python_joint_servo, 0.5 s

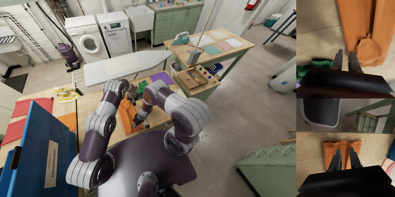R joints -19 11 84 77 79 29 -81, 287 -1 853, -10 47 -88, -35 81 47, 27. L joints -28 70 2 74 -13 31 25, 523 -30 845, 12 6 -99, 23 97 9, 22. Torso joints 779. Base. Camera 11 -21 1642, 53 -16 -83, -29 -96 0
right.servo_j([-0.328, 0.184, 1.461, 1.336, 1.387, 0.503, -1.409])
right.gripper.move(0.027)
left.servo_j([-0.492, 1.226, 0.032, 1.283, -0.219, 0.534, 0.435])
left.gripper.move(0.022)
torso.move(0.779)
base.move(0.000, 0.000, 0.000)

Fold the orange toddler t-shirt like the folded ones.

right.servo_j([-0.309, 0.025, 1.527, 1.392, 1.292, 0.409, -1.598])
right.gripper.move(0.031)
left.servo_j([-0.477, 1.054, 0.087, 1.500, -0.114, 0.458, 0.120])
left.gripper.move(0.030)
